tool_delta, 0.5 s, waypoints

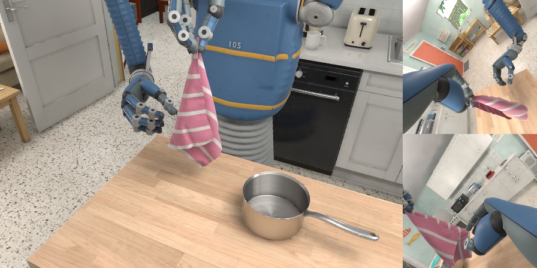R -112 541 902, 74 14 -65, -66 0 -75, 28, tips 26 48 198, 37 102 200, 7 102 199, -22 102 194. L -9 279 793, -4 93 -37, 99 0 -10, 0, tips 26 -67 198, 36 -87 202, 8 -81 199, -22 -81 194. Camera 737, 0 57 82, 100 -1 0

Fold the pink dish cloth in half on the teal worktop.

R500500500500500500501t501499499i500501499m500500500r500500500 L500500500t504468487i500525490m501507497r500500500
